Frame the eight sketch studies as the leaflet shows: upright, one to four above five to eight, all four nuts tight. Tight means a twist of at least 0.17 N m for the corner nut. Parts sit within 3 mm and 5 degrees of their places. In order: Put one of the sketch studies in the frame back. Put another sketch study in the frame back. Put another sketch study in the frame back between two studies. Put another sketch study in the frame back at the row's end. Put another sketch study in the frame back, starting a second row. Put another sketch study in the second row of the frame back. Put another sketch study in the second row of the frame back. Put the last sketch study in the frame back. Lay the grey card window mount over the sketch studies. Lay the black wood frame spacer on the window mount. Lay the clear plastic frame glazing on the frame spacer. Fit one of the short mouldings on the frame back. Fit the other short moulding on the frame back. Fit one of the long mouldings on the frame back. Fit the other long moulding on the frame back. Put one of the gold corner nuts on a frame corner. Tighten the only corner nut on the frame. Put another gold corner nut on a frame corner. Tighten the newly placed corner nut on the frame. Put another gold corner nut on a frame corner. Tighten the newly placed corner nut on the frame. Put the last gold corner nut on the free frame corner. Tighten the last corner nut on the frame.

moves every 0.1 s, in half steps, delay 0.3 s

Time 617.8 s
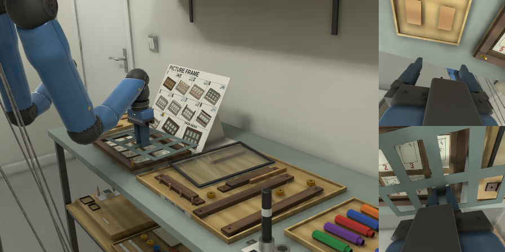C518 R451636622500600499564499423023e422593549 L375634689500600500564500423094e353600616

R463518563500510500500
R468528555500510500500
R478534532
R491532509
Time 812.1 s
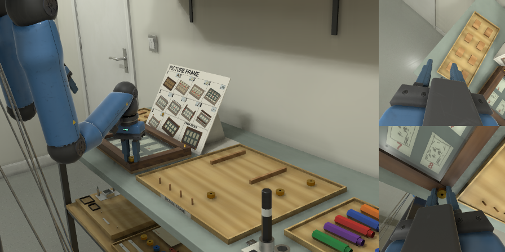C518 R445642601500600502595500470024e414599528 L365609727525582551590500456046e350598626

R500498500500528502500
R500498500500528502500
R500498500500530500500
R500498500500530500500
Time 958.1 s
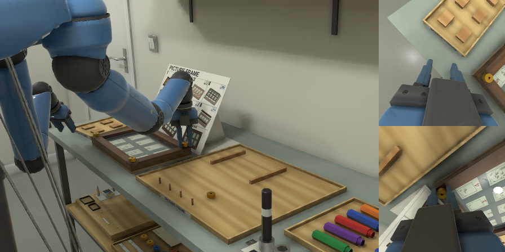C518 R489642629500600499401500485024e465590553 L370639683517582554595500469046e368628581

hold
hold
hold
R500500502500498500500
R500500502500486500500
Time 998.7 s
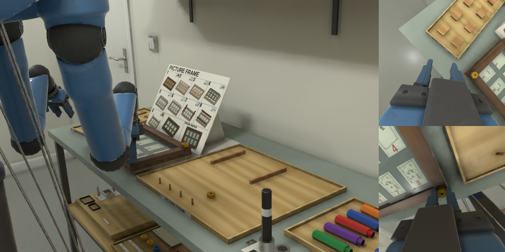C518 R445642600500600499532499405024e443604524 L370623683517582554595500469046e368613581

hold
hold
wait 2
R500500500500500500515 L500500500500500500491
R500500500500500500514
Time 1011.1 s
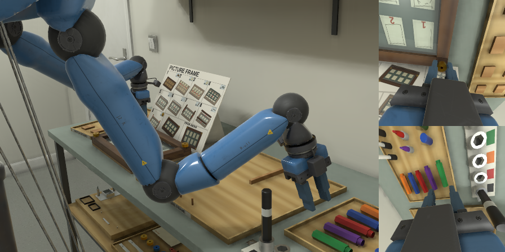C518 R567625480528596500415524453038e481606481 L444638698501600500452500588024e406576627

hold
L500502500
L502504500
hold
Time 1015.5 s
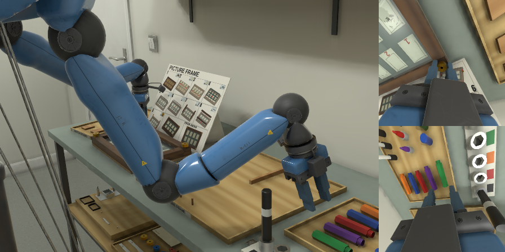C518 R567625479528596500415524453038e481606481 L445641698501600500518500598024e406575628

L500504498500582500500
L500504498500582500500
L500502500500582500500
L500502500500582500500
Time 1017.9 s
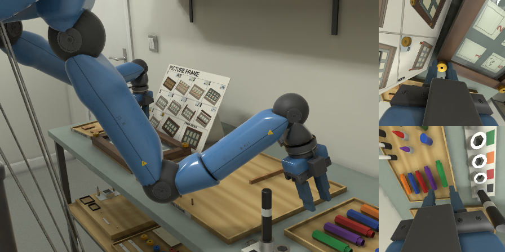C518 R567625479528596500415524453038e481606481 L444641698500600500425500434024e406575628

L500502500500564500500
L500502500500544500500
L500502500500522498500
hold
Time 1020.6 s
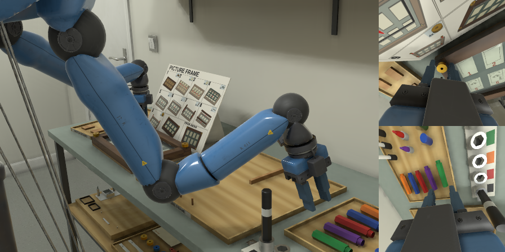C518 R567625480528596500415524453038e481606481 L444642698500600500495500400034e406575628

L500500500500402500500
L500498500500400500500
L500500498500400500500
L500500498500402500500
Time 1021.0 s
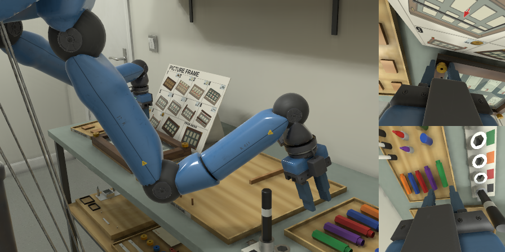C518 R567625480528596500415524453038e481606481 L444642698500600500565500424034e406575628

L500498498498402500500
L500498500498402500500
L500500500500402500500
L500500500500402500500
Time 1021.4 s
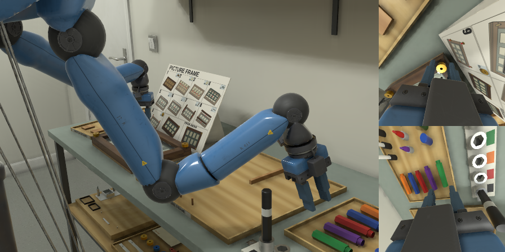C518 R567625480528596500415524453038e481606481 L445642698500600500600500491034e406575628

L500498500500400500500
L498498500500400500500
L498500500500402500500
L500500500500402500500
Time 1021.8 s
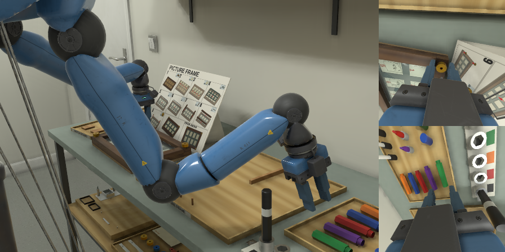C518 R567625480528596500415524453038e481606481 L445642698500600500579500562034e407574628

L500498500500402500500
L500500500500402500500
L498500498500408500500
L498500498500434500500
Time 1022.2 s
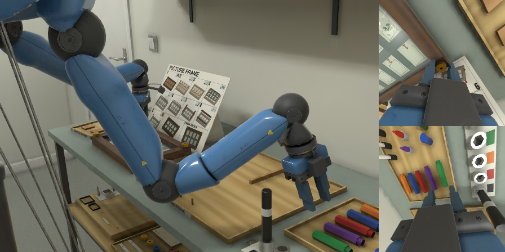C518 R567625480528596500415524453038e481606481 L445642698500600500514500599034e407574628

L500500500500460500500
L500500500500482500500
hold
L500500500500500500500
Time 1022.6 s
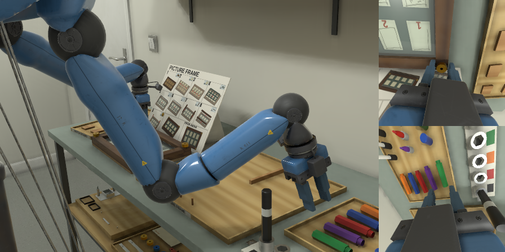C518 R567625480528596500415524453038e481606481 L445642698500600500456500590034e406575628

L500498500500500500467
hold
hold
hold
hold
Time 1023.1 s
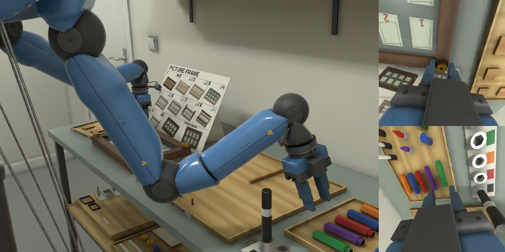C518 R567625480528596500415524453038e481606481 L445642698500600500452500588034e406575628

hold
hold
hold
hold
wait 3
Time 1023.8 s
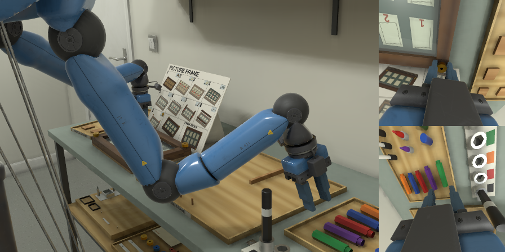C518 R567625480528596500415524453038e481606481 L445642698500600500452500588024e406575628

L500500500500520500500
L500500500500544500500
L500500500500568500500
L500500498500588500500
L500500498500596500500
L500500498500596500500
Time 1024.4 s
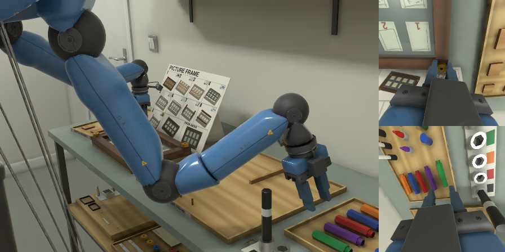C518 R567625480528596500415524453038e481606481 L445642698500600500467500594024e406575628

L500500498500596500500
L500500498500598500500
L500500498500598500500
L500500498500596498500
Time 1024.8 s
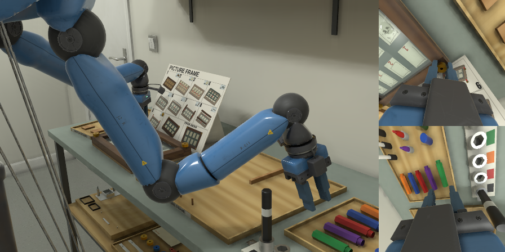C518 R567625480528596500415524453038e481606481 L445642698500600500536500593024e406575628

L500500498500596498500
L498500498500596500500
L500500498500598500500
L500500498500598500500
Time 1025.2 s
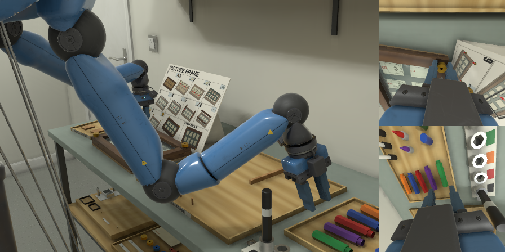C518 R567625480528596500415524453038e481606481 L444642698500600500590500543024e406575628

L500500498500596500500
L500500498500596498500
L500500498500598498500
L500500500500598500500
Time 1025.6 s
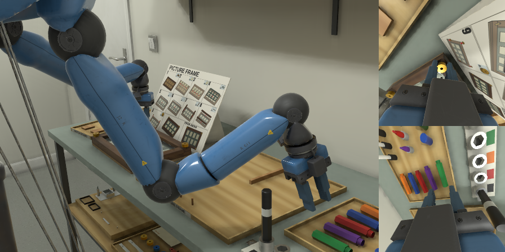C518 R567625480528596500415524453038e481606481 L444642698500600500596500470024e407575628

L500500500500596500500
L498500500500596500500
L498500500500598500500
L500498500500598500500
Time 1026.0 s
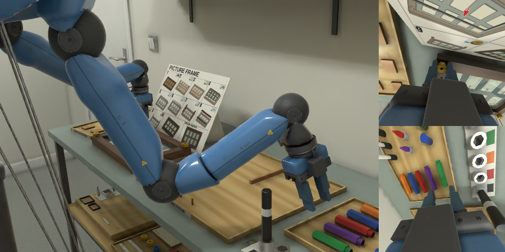C518 R567625480528596500415524453038e481606481 L444642698500600500550500413024e407575628

L500498500500596500500
L500498500500596498500
L500498500500596498500
L500498500500596500500
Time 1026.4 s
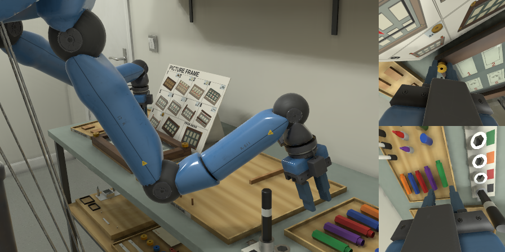C518 R567625479528596500415524453038e481606481 L444642698500600500477500403024e407575628

L500498500502598500500
L498498500502594500500
L498498500500576500500
L500498500500554500500
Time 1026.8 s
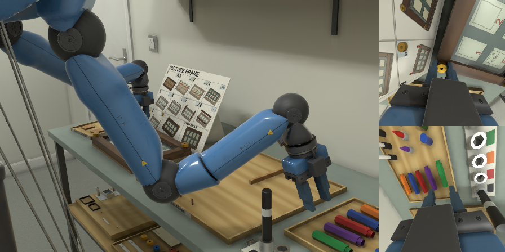C518 R567625480528596500415524453038e481606481 L444642698500600499418500443024e407574628

L500498500500528500500
hold
L500498500500502500500
hold
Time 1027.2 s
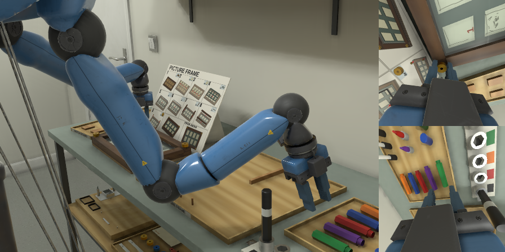C518 R567625480528596500415524453038e481606481 L444642698500600500400500498024e407575628

hold
hold
hold
hold
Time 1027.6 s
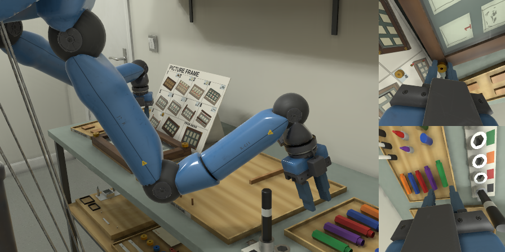C518 R567625480528596500415524453038e481606481 L444642698500600500400500502024e407575628

L500496500
hold
hold
L500496500500500500514
L500496500500500500509
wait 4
L498502498500492500500
L498502500500476500500
L498502500500452500500
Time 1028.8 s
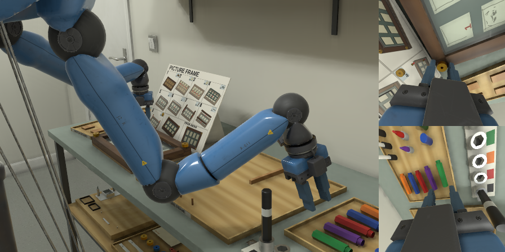C518 R567625480528596500415524453038e481606481 L445641698500600500400500502033e407574628

L500500500500424500500
L500500498500408500500
L500498500500402500500
L500498500500400500500
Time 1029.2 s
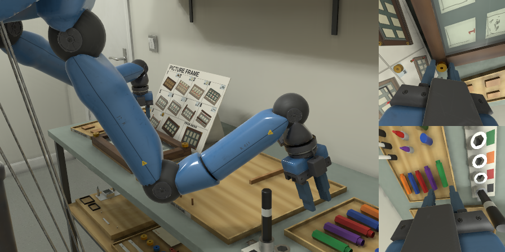C518 R567625480528596500415524453038e481606481 L444642698500600500402500483033e406575628

L500498500500400500500
L500500498500402500500
L500500498500402500500
L500498498500402500500
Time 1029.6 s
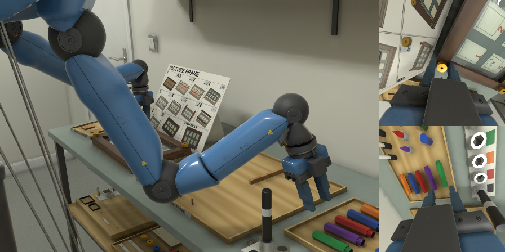C518 R567625480528596500415524453038e481606481 L444642698500600500439500421033e406575628

L500498500500402500500
L500498500498402500500
L500498500500400498500
L500500500500400500500
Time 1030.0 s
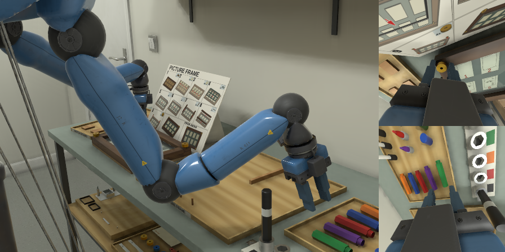C518 R567625480528596500415524453038e481606481 L444642698500600500510500401033e406575628

L500500500498402500500
L500498500500402500500
L498500498500402500500
L500500498500402500500
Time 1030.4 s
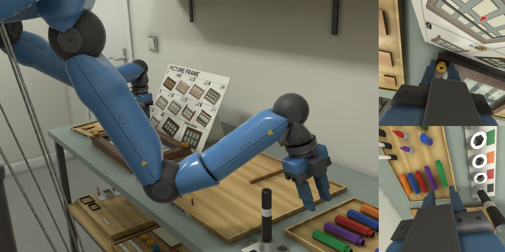C518 R567625480528596500415524453038e481606481 L444642698500600500576500436033e406575628

L500500500500402500500
L500500502500400500500
L498500502500400500500
L498500500500402500500
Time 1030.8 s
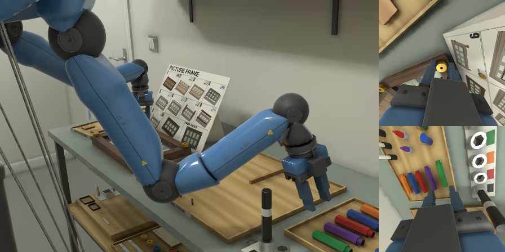C518 R567625480528596500415524453038e481606481 L444642698500600500600500506033e406575628

L500500498500402500500
L500498498500402500500
L500498500500402500500
L500500500500402500500
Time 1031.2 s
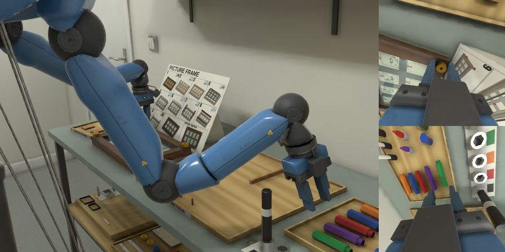C518 R567625480528596500415524453038e481606481 L445642698500600500568500573033e406575628

L500500500500400500500
L500500500500416500500
L500498500500442500500
L500498500500466500500
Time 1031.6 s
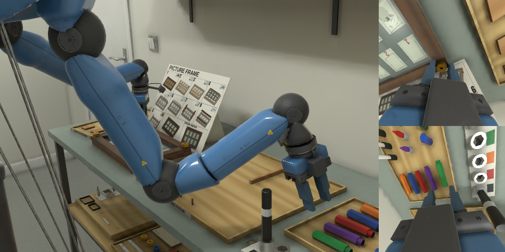C518 R567625480528596500415524453038e481606481 L445642698500600500499500600033e407575628

hold
hold
hold
L500500498500500500468
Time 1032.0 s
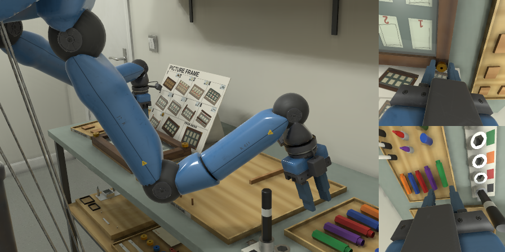C518 R567625480528596500415524453038e481606481 L445642698500600500453500588033e407575628

hold
hold
hold
hold
hold
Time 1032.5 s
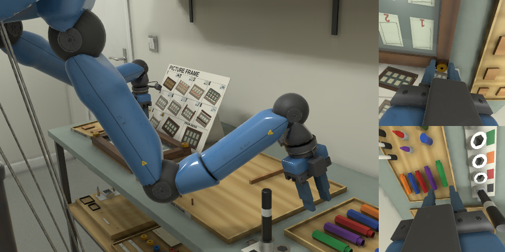C518 R567625480528596500415524453038e481606481 L445642698500600500452500588031e407575628

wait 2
L500498500500520500500
L500498498500546500500
L500498498500570500500
L500498498500588500500
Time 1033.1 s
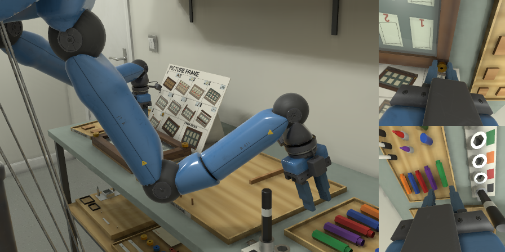C518 R567625480528596500415524453038e481606481 L445642698500600500454500589024e407575628

L500498498500594500500
L500498498500596498500
L500498498500598498500
L500498498500596500500
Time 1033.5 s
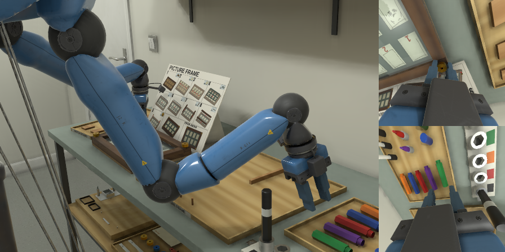C518 R567625480528596500415524453038e481606481 L445642698500600500509500600024e406575628

L500498498500596500500
L502498498500598500500
L502498498500598500500
L502498498500596500500
